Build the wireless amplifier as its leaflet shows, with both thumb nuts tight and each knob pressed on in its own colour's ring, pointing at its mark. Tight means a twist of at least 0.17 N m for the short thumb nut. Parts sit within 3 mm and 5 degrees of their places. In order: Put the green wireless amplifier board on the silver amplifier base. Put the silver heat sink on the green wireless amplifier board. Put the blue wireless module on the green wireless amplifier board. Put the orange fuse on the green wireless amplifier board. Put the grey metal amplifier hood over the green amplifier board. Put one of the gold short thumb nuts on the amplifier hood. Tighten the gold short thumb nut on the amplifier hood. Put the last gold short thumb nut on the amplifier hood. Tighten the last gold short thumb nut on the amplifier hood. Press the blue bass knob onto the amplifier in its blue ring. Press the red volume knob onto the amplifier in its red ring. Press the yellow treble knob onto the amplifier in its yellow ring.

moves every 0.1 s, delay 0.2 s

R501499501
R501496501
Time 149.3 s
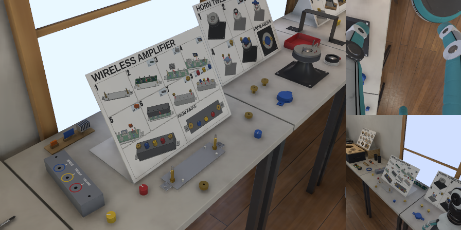C535 R666617532500600500509500400158t500410647i585472647m553573647r447573647l415472647e746494551

R501490501e500491500
R501482501e500482500
R501476501e501478500
R501474502e502479501
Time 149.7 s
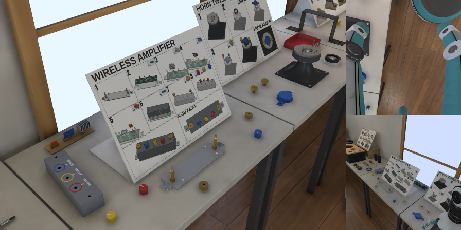C535 R666614532500600500509500400158t500410647i585472647m553573647r447573647l415472647e747493551

R501477501e501480500
R501480501e499481500
R501482501e498481500
R501487502e496483499
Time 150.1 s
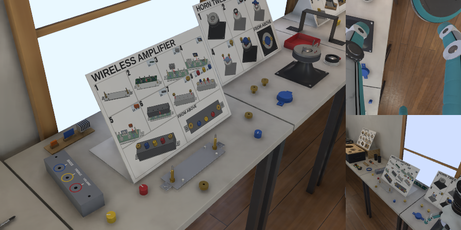C535 R666603532500600500509500400158t500410647i585472647m553573647r447573647l415472647e747483551

hold
R501499501
hold
R501498501
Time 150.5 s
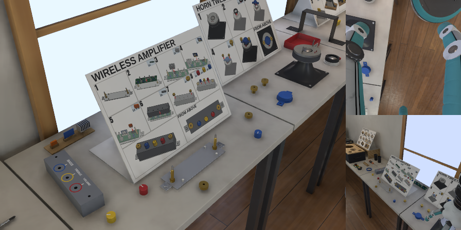C535 R666600532500600500509500400158t500410647i585472647m553573647r447573647l415472647e746477551

hold
hold
B501503499
B504506497
B506510495
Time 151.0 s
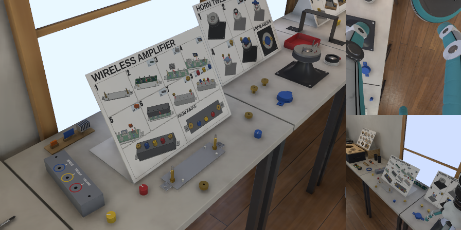C535 R666599532500600500509500400158t500410647i585472647m553573647r447573647l415472647e746477551

B507513494
B509517493
B512520491
B514524489
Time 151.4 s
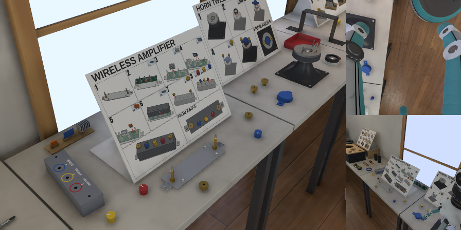C535 R663599530500600500507500400158t500410647i585472647m553573647r447573647l415472647e744477547

B515527487
B517530486
B519533485
B521536484
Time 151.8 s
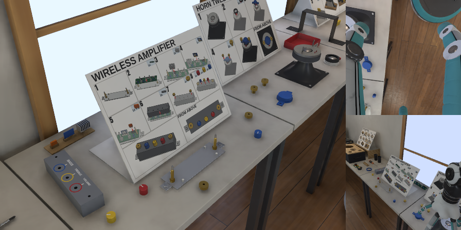C535 R658599523500600500504500400158t500410647i585472647m553573647r447573647l415472647e739477538

B522539482
B524542480
B525544479
B527546479
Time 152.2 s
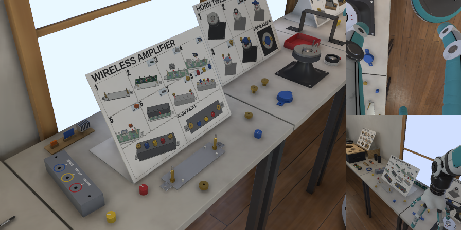C535 R648599514500600500499500400158t500410647i585472647m553573647r447573647l415472647e730477524

B529549478
B530551476
B531553475
B532555474
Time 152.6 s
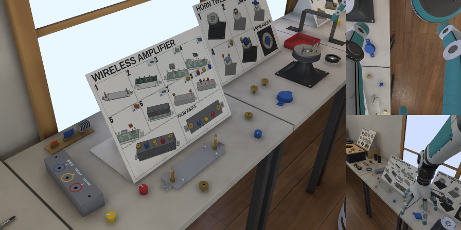C535 R635599502500600500492500400158t500410647i585472647m553573647r447573647l415472647e717477507

B533557473
B534559473
B535560473
B536561472
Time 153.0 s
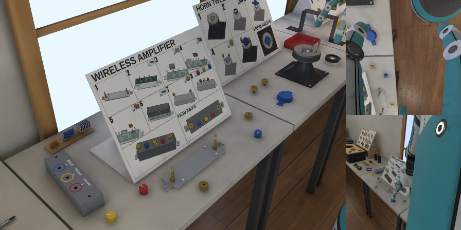C535 R621599491500600500485500401158t500410647i585472647m553573647r447573647l415472647e701477488

B536562471
B537562471
B537563471
B537563470
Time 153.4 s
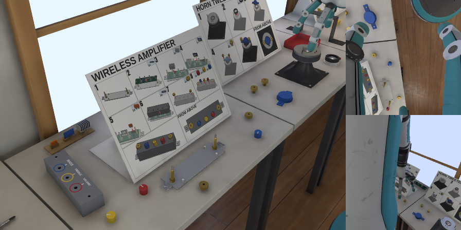C535 R602599478500600500477500403158t500410647i585472647m553573647r447573647l415472647e681477468

B538564470
B538564470
B537564470
B537563471
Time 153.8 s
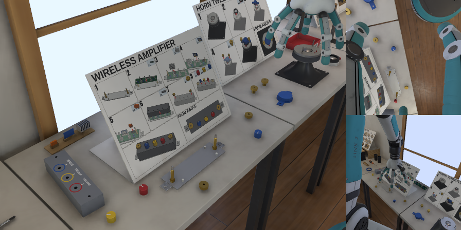C535 R578599465500600500467500406158t500410647i585472647m553573647r447573647l415472647e659477449

B537562471
B537562471
B536561472
B535560472
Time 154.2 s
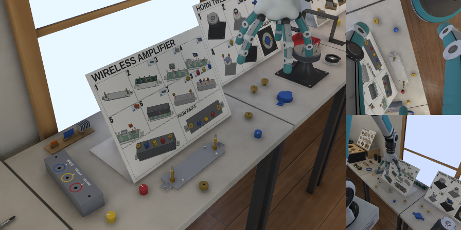C535 R555599456500600500458500409158t500410647i585472647m553573647r447573647l415472647e635477432

B534558473
B533557473
B532555474
B531554475
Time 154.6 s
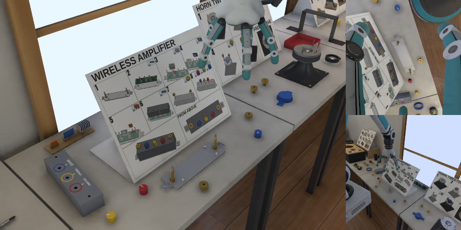C535 R533599449500600500451500413158t500410647i585472647m553573647r447573647l415472647e610477419

B530552476
B529549477
B528547478
B526545480
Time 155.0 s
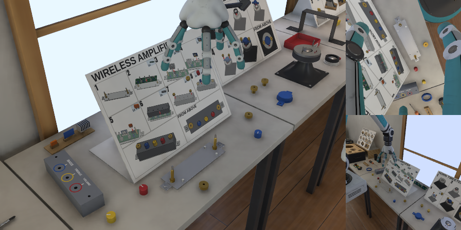C535 R516599445500600500445500417158t500410647i585472647m553573647r447573647l415472647e588477408

B524542481
B522539482
B521536483
B519533484
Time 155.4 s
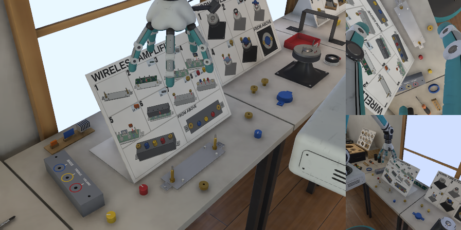C535 R496599442500600500439500421158t500410647i585472647m553573647r447573647l415472647e568477401

B517531486
B515528488
B514524489
B512520490
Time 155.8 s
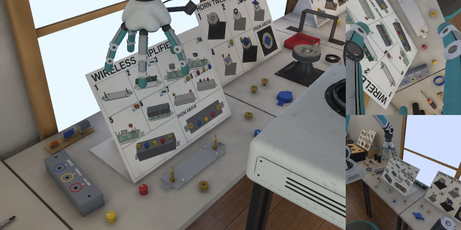C535 R485599441500600500435500424158t500410647i585472647m553573647r447573647l415472647e553477396

B510517492
B508514494
B506510495
B503507497
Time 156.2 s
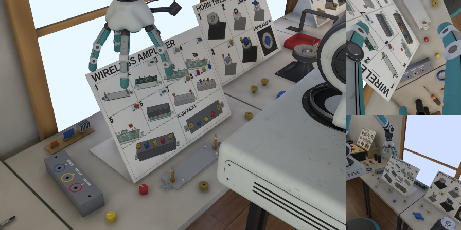C535 R476599441500600500433500426158t500410647i585472647m553573647r447573647l415472647e544477394

hold
hold
hold
hold
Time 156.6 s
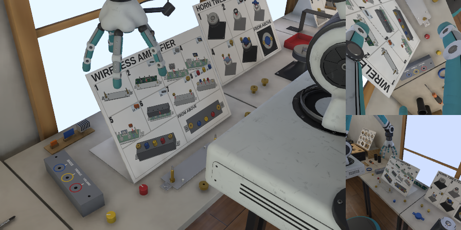C535 R473599440500600500432500427158t500410647i585472647m553573647r447573647l415472647e541477393

hold
hold
hold
R501499502500503500500
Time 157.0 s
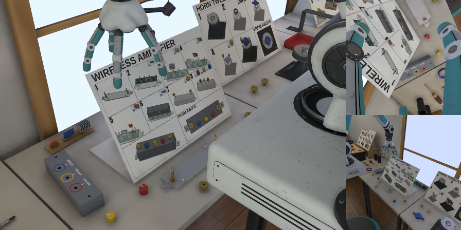C535 R473599440500600500432500427158t500410647i585472647m553573647r447573647l415472647e541477393

R500499505500506500500
R499499509500508500500
R498499512500511500500
R497498514500514500500
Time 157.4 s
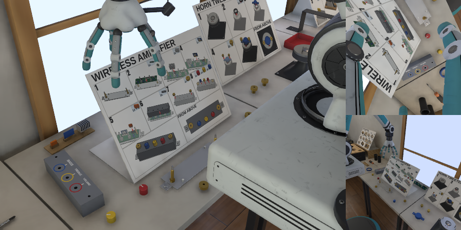C535 R473599441501600500429501430158t500410647i585472647m553573647r447573647l415472647e540477393

R496498515500516500500
R496499515500517501500
R496499515500517501500
R496499516501517500500
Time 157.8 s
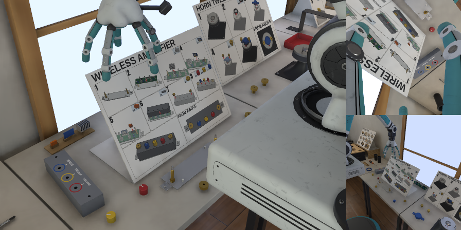C535 R471599447501600500416501446158t500410647i585472647m553573647r447573647l415472647e538479397

R496499516501516500500
R497499515500516500500
R496498516500517500500
R496499516500517500500
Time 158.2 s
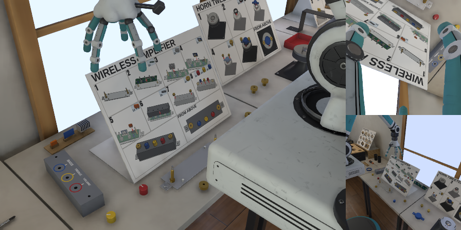C535 R468599454501600500405501470158t500410647i585472647m553573647r447573647l415472647e535481400

R496499516500516501500
R496499515500516501500
R496498515500517500500
R496498516501517500500
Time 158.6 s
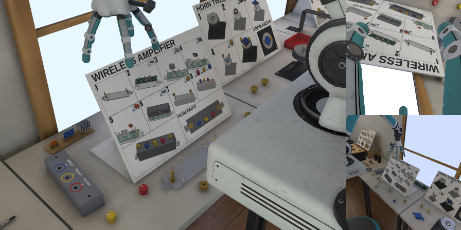C535 R466599461500600500400500495158t500410647i585472647m553573647r447573647l415472647e532484405

R496499516501516500500
R497499515500516500500
R497498516500516500500
R496498516500516501500
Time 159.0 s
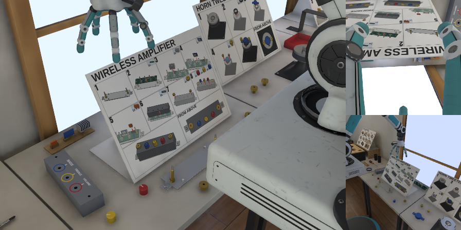C535 R463599468501600500402501521158t500410647i585472647m553573647r447573647l415472647e530487408

R496499516500517501500
R496499516500517500500
R496498516501516500500
R496498514501514500500
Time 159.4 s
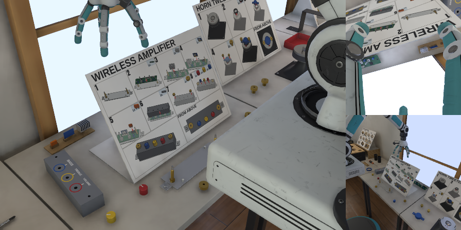C535 R461598475500600500409500543158t500410647i585472647m553573647r447573647l415472647e527490413

R497499511500513500500
R499499509500510500500
R500499506500506500500
R501499502500503501500
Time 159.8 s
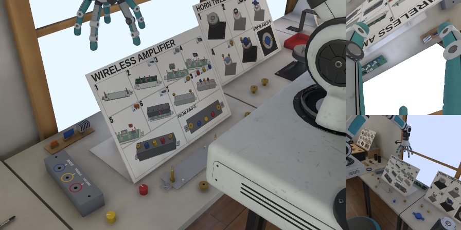C535 R459598482501600500424501565158t500410647i585472647m553573647r447573647l415472647e525494416

hold
R501499500
hold
R501499500
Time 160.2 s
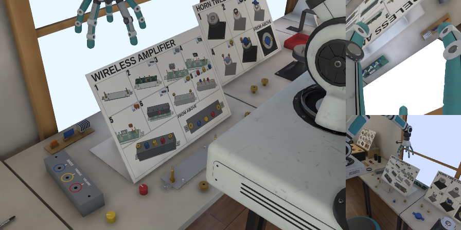C535 R458598483500600500428500569158t500410647i585472647m553573647r447573647l415472647e525495417

Ri505499498l495499498
Ri513496493l487496493
Ri519494489l481494489
Ri518494489l482494489
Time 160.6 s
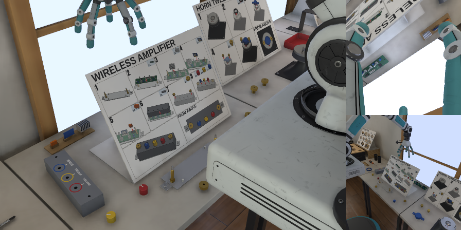C535 R458598484500600500428500569158t500410647i588472646m553573647r447573647l412472646e525495417

Ri513496491l487496491
Ri510497492l490497492
hold
Ri504499496l496499496
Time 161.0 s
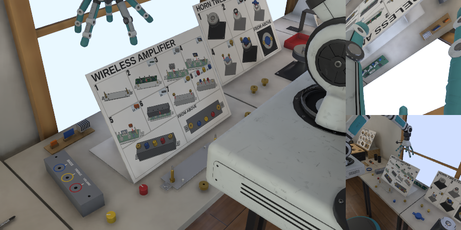C535 R458598484500600500428500569158t500410647i608465634m553573647r447573647l392465634e525495417

R502499501t500502500i502499498m499499500r501499500l498499498
R505500504500501500500t500503501m498498501r502498501
R508500509500502500500t500510503i497501503m495493503r505493503l503501503
R512500515500504500500t500502500i500500499m499498500r501498500l500500499
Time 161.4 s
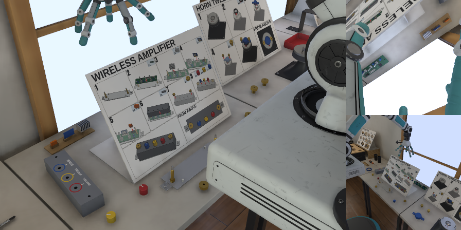C535 R458598484500600500428500569158t500411647i612464630m553572647r447572647l388464630e525495417

R516500520500505500500t500503499m498497499r502497499
R519501524500506500500t500504498i502499498m497496498r503496498l498499498
R521501528500507500500t500508499m495493499r505493499
R522502529500507500500t500509499m494492499r506492499
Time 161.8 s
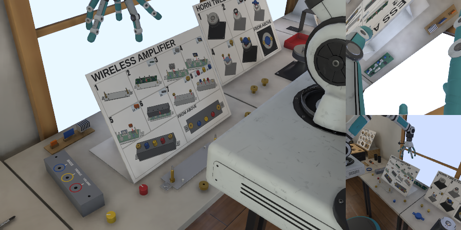C535 R464599491501600500433501574151t500417647i610465632m549567647r451567647l390465632e526496420

R522502528501507500500t500508500m494492500r506492500
R522501528501508500500t500506500m494492500r506492500
R522501528500508500500t500506500m494491500r506491500
R521503528500507500500t500506500m493491500r507491500
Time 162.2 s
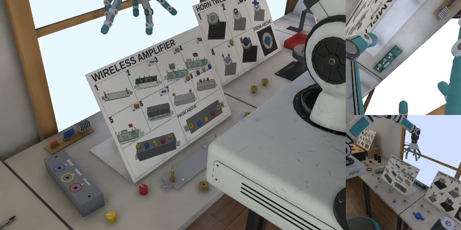C535 R473600504500600500441500581127t500428647i613463629m542558647r458558647l387463629e528499427

R521506526501506500500t500507500m493491500r507491500
R521509524501505500500t500508500m497496500r503496500
R521512523500503500500t500508500m497496500r503496500
R521515523500503500500t500508500m497496500r503496500
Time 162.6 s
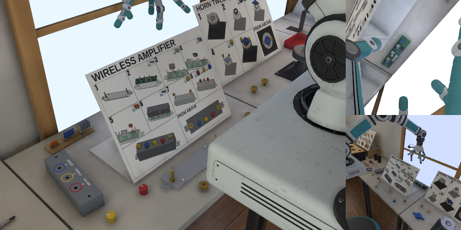C535 R482602517500600500450500587105t500435647i613463629m534547647r466547647l387463629e531504433

R522517522501503500500t500508500
R520519519501503500500t500504500m497496500r503496500
R517522516t500505500m498497500r502497500
R512525512500501500500t500504499m498497499r502497499
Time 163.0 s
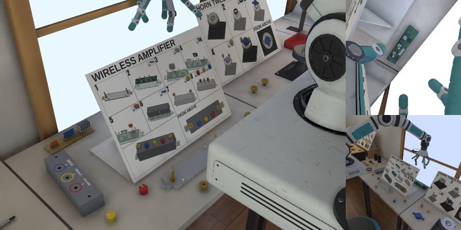C535 R490608526500600500454501589093t500444647i613463629m532544647r468544647l387463629e534511440

R508529507t500514498i498501502m493490498r507490498l502501502
R504532503t500502500i500500499m500499500r500499500l500500499
R502534500m501501501r499501501
R501534500i501500499l499500499
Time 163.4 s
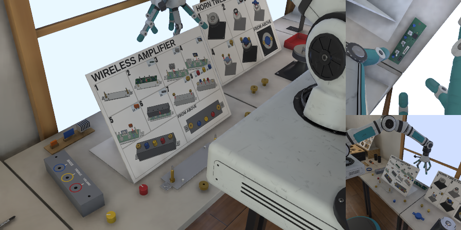C535 R496622532501600499455501590075t500455646i612464630m527537646r473537646l388464630e535519446

R501533501
R501530501i501500500l499500500
R501526500
R501519499
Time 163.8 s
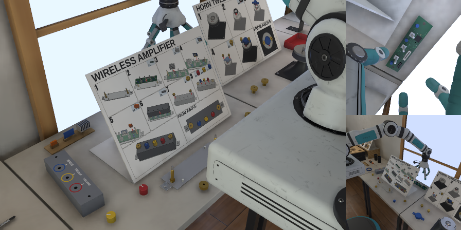C535 R496637532501600499456501590083t500451646i613464629m529540647r471540647l387464629e533527449

R501512500
R501505500
hold
hold
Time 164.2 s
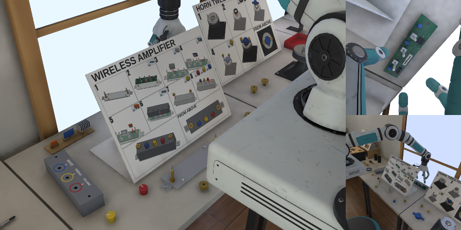C535 R496645533501600499456501590083t500451646i613463629m529540647r471540647l387463629e533533451

hold
hold
hold
R501498498
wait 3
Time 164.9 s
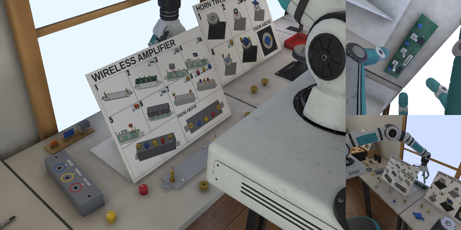C535 R496645533501600499456501590083t500451646i613463629m529540647r471540647l387463629e533533451

R500503499500499500500
R499507499500498500500
R499512499500496500500
R498516500501494500500
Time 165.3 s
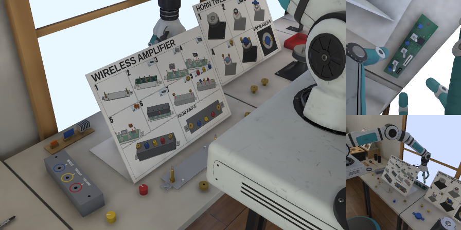C535 R496646532501600499455501589083t500451646i613463629m529540647r471540647l387463629e533533451

R499519500501491500500
R499518500500489500500m499500500r501500500
R499519499500488500500t500501500
R499519498500488500500m499499500r501499500
